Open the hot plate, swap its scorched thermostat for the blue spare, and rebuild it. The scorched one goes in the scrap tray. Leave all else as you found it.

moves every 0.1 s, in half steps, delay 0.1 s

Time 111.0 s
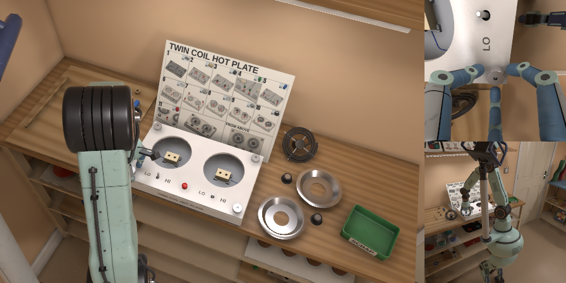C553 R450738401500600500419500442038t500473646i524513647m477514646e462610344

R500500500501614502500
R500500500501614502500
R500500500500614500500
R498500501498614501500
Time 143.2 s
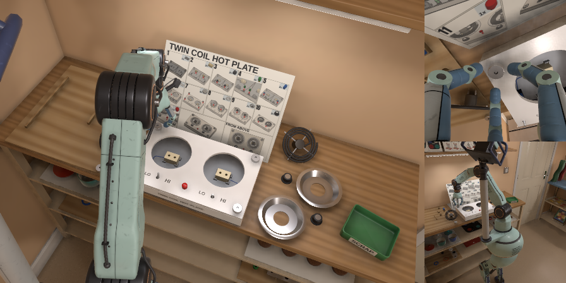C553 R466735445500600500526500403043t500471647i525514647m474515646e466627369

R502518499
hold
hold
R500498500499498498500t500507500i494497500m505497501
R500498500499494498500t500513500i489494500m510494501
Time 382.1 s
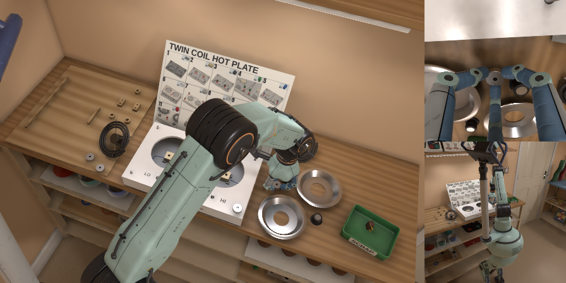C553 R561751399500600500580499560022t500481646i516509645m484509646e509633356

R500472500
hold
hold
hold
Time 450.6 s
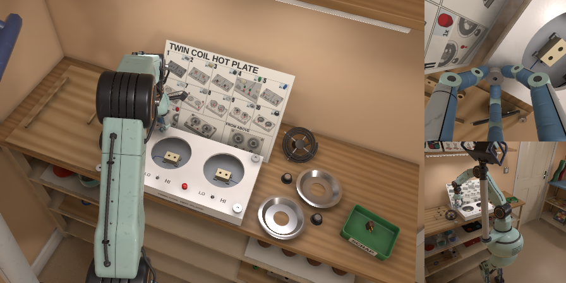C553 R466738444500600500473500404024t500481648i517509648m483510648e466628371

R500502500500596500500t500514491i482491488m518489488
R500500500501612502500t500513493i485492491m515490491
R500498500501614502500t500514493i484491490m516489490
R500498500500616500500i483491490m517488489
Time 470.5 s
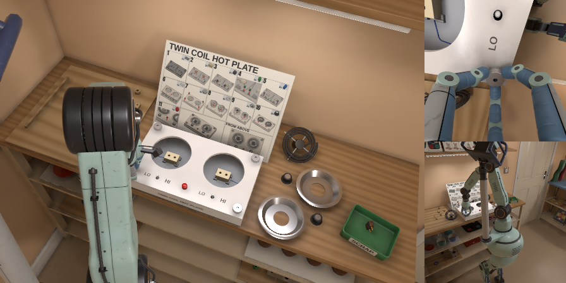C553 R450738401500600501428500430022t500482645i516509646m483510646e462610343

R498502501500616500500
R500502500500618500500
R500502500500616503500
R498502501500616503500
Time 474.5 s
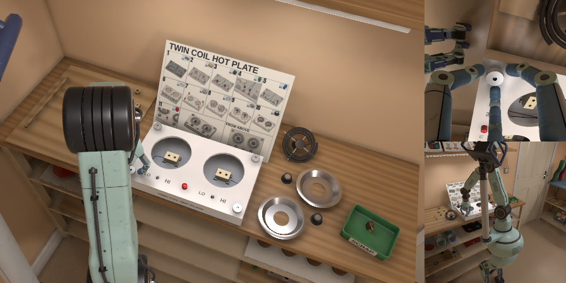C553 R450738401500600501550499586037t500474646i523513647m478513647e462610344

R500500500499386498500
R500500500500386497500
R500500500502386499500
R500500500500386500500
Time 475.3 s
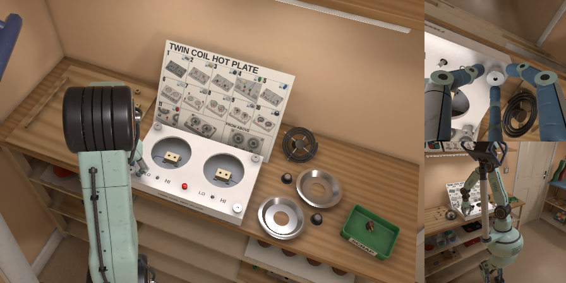C553 R450738401500600500407500536037t500474646i523513647m478513647e462610344

R502500499499386498500
R500500500499386498500
R500500500502384499500
R500500500502386499500
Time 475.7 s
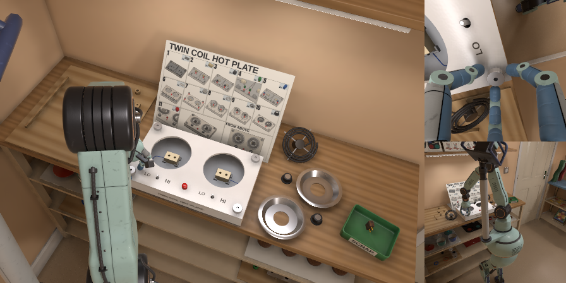C553 R450738401500600500412500452037t500474646i523513647m478513647e462610344

R500500500500386500500
R500500500500386500500
R500500500502394499500
R500500500502434499500
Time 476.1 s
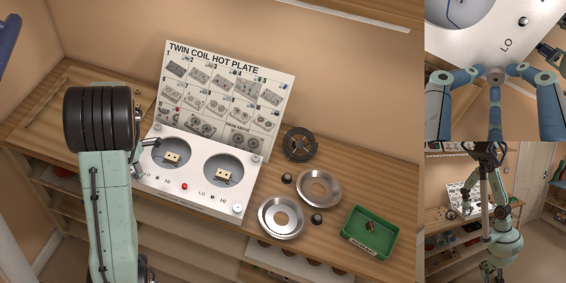C553 R450738401500600500479500402037t500474646i523513647m478513647e462610344

R500500500500476500500
hold
hold
R500500500500506500500t500505500i495497500m506497500
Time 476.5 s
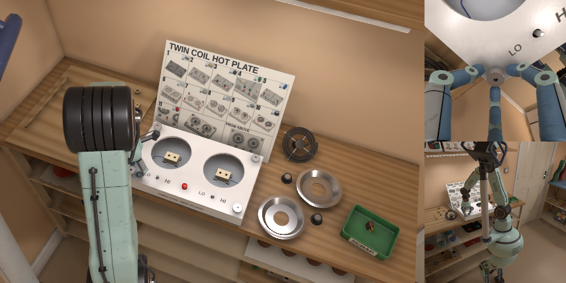C553 R450738401500600500499500400037t500474646i523513647m478513647e462610344

R499500498499510498500t500512500i490494500m511494500
R499500498499514498500i490494500
R500500500500524500500t500505500i495497500m503498499
R502500499500558500500t500503498i495497497m506496496
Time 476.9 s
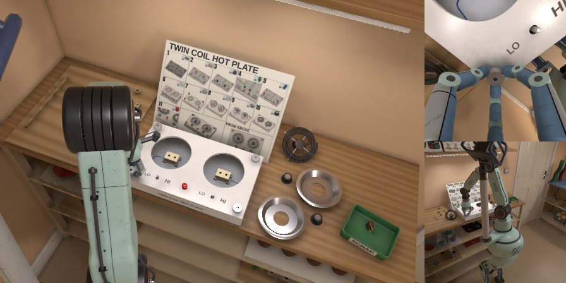C553 R450737401500600500490500400024t500481648i518510648m483510648e462610344

R502502499500596500500t500510494i487493492m514491491
R500502500500612500500t500516492i480489488m521487487
R500500500501614502500t500517492i480489488m522486487
R500498500501616502500t500516492
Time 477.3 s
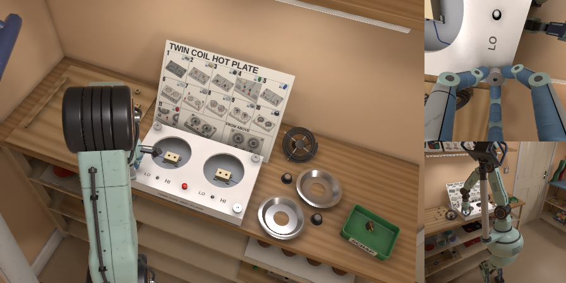C553 R450738401500600500428500431022t500481646i517509646m484510647e462610344

R500498500498616501500
R500500500498616501500
R502500499500616500500
R502498499500616500500
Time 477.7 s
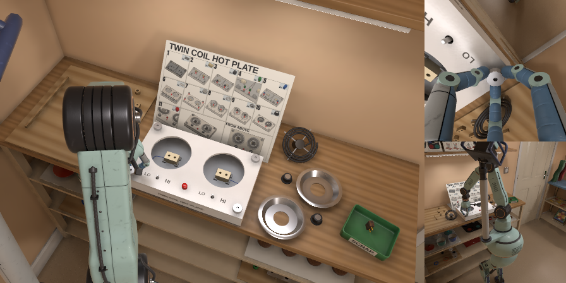C553 R450738401500600500401500511022t500482646i517509646m484510647e462610344

R500498500501616502500
R500500500501616502500
R500498500500616500500
R500498500498616501500
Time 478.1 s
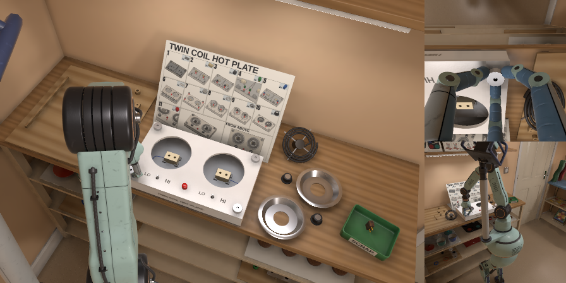C553 R450738401500600500445500584022t500482646i517509646m484510647e462610344

R500500500500614503500
R500498500501616502500
R500498500500616500500
R500500500500616500500i479490488m520486487
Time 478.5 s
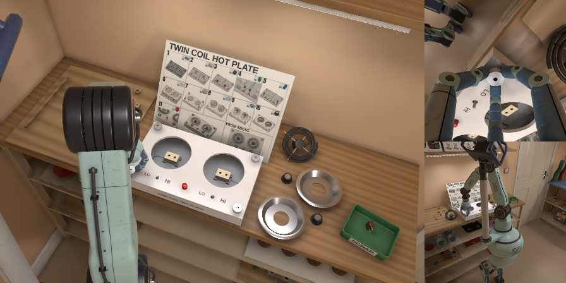C553 R450738401500600500529500596022t500482646i517509646m484510647e462610344

R500500500500616500500
R500498500501618502500
R500498500501616502500
R500500500500614500500
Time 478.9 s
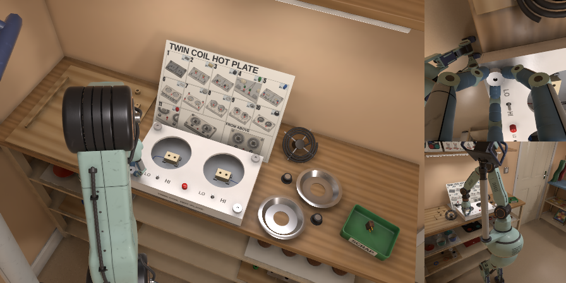C553 R450738401500600500592500539022t500481646i516509646m484509647e462610344

R500500500500616500500
R500498500501616502500
R502498499501618502500
R502500499500616500500
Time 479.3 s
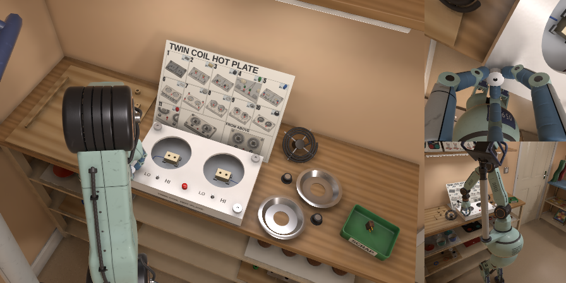C553 R450738401500600500589500453022t500481646i516510646m484509647e462610344

R500498500498606501500
R500498500500566500500
R500498500500524500500
R500498500
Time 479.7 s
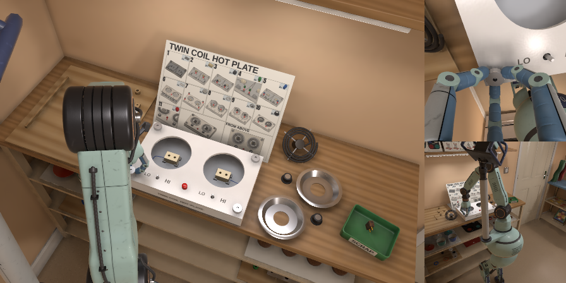C553 R450738401500600500545500411022t500481646i516510646m484509647e462610344

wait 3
Ri481489488m521488487
hold
hold
R500498500500496500500t500508497i490494495m511494495
R500498500500490500500t500501500i500500501m500499500
R500498500500480500500t500498500i502501500m498501500
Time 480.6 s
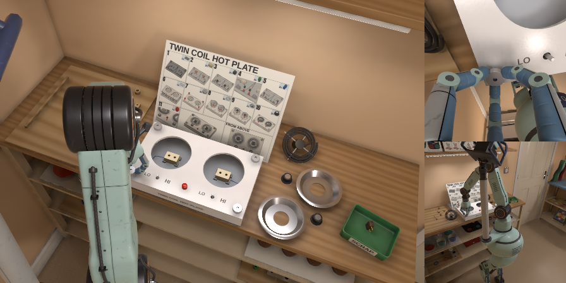C553 R450738401500600500546500411022t500481646i516510646m483509647e462610344

R500498500500466500500t500496500i504502500m497502500
R500498500502434499500t500493499i506503499m494504499
R500500500502402499500m495504499
R500500497500390500500t500497500m497503499
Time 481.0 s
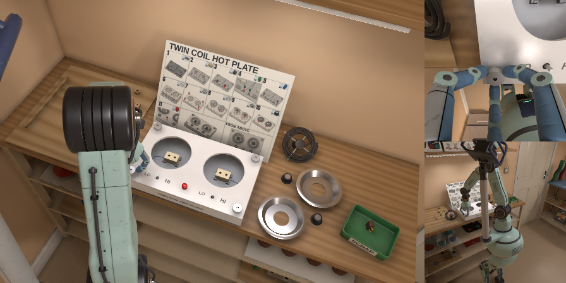C553 R450737401500600500570500429030t500477647i519512647m480511647e462610344

R500500500499386498500
R500500500499386498500
R500502500500384500500
R500500500500386500500
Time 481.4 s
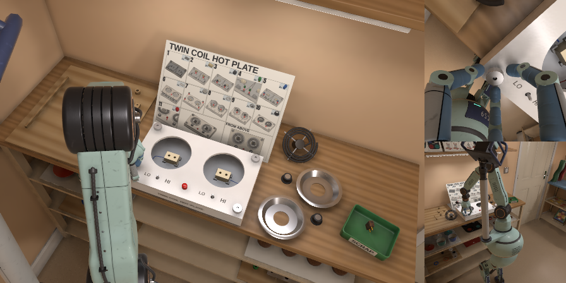C553 R450737401501600500600499505038t500474646i523514646m477513646e462610344

R500500500500386500500
R500500500500384500500
R500500500500386500500
R500500500500386500500
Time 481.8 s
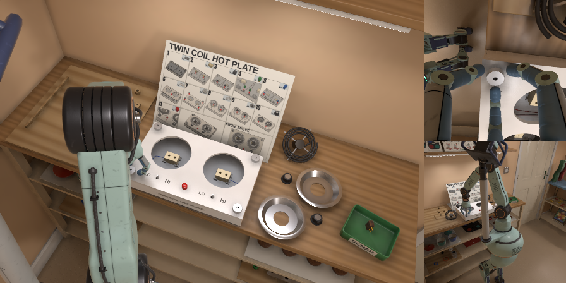C553 R450738401500600500560500580038t500474646i523514646m477513646e462610344

R500500500500386500500
R500500500500386497500
R500500500500386497500
R500500500500386500500
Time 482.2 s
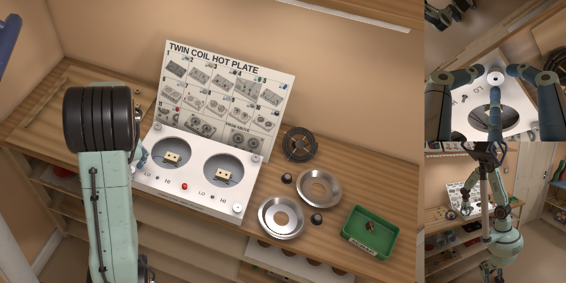C553 R450738401500600500478500598038t500474646i523514646m477513646e462610344

R500500500500384500500
R500500500500386500500
R500500500499386498500
R500500500500386497500
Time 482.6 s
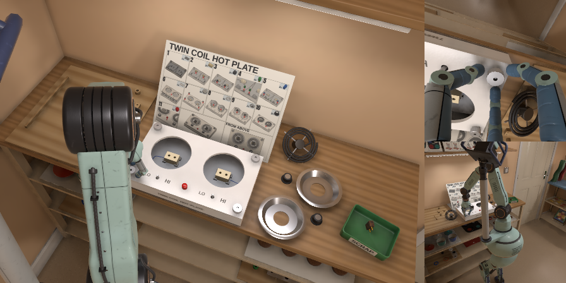C553 R450738401500600500411500546038t500474646i523514646m477513646e462610344

R500500500500386500500
R500500500500386500500
R500500500502386499500
R500500500502386499500
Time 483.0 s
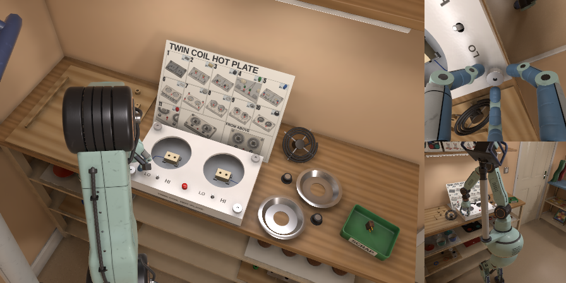C553 R450738401500600500407500462038t500474646i523514646m477513646e462610344

R500500500499386498500
R500500500499386498500
R500500500500394500500
R500500500500434500500
